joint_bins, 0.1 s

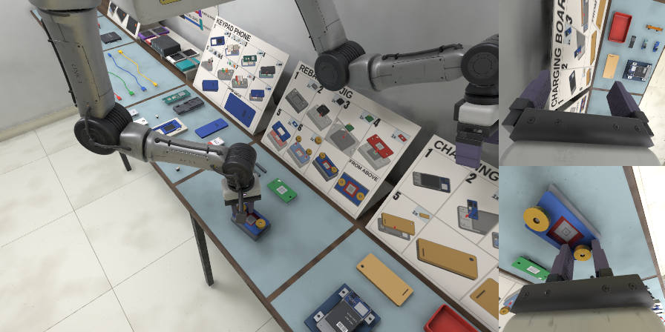R joints -5 9 -41 95 4 -84 68, 274 -61 47, 1 1 -100, -44 -90 -1, 32. L joints 31 6 -1 90 6 -99 0, 617 273 329, 38 0 -93, 0 -100 0, 94. Torso joints 597. Base. Camera 683 -358 747, -54 43 -73, 62 79 0

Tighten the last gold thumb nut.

128 128 128 128 128 128 128 80 128 128 128 128 128 128 128 255 128 128 128 128
